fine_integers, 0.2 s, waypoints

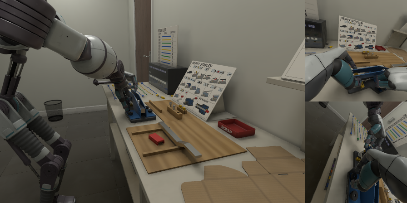R 538 -149 48, 25 -4 -97, 18 98 1, 19, tips 21 31 153, 23 85 155, 9 54 92. L 560 -3 103, 11 -69 -71, -99 -16 0, 17, tips 21 -32 153, 23 -84 154, 9 -55 93. Camera 534 -1143 385, 14 95 -30, 99 -14 0
53812,-14932,4828,2607,28716,-250,1900,2141,3057,15309,2268,8549,15470,895,5446,9225,55988,-292,10291,19254,-16308,7897,1733,2135,-3168,15325,2265,-8426,15439,863,-5456,9305

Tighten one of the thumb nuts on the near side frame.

53865,-15230,6069,2098,28758,-246,1915,2123,3074,15309,2282,8576,15463,889,5475,9183,55978,-298,10297,19254,-16314,7903,1745,2146,-3125,15284,2251,-8434,15435,861,-5453,9312
